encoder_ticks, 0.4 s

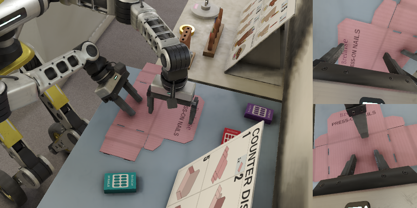R joints 92 6 -100 99 -132 73 -94, 485 94 18, 64 21 -74, 30 -95 0, 50. L joints 91 10 -84 42 86 -95 -40, 600 120 32, 0 0 -100, -95 -30 0, 110. Torso joints 256. Base. Camera 922 -432 753, -38 57 -73, 81 58 3
3100,2115,914,3179,545,2879,978,50,3085,2163,1087,2529,3030,970,1588,110,256,0,0,2048

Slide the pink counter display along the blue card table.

3102,2153,907,3241,539,2894,999,50,3086,2161,1087,2526,3030,970,1587,110,256,0,0,2048
